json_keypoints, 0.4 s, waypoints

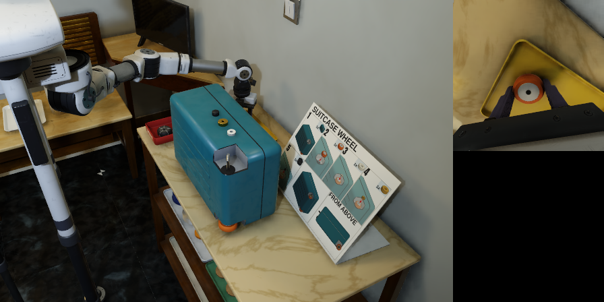R 868 150 21, 0 0 -100, 71 -71 0, 57. Base. Camera 153 -1120 1006, 36 70 -62, 89 -45 0
{"arm": {"points": [867.9, 150.5, 141.2, 840.6, 177.4, 21.2, 895.1, 123.2, 21.3]}, "base": [0.0, 0.0, 0.000]}

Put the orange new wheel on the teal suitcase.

{"arm": {"points": [867.6, 150.7, 177.8, 843.9, 174.1, 57.7, 891.2, 126.9, 57.8]}}
